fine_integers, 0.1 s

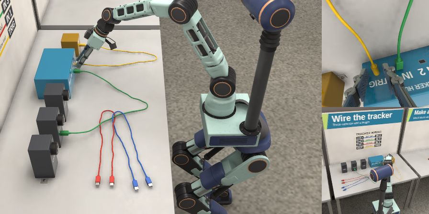R 653 -221 923, 57 -1 -82, 1 100 0, 36. Base. Camera 365 1360 1988, -4 -76 -65, -100 4 2
65280,-22118,92282,74,25376,-76,3574,0,0,0

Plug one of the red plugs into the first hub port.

63974,-21381,93583,-37,25376,-41,3571,5,-1,0
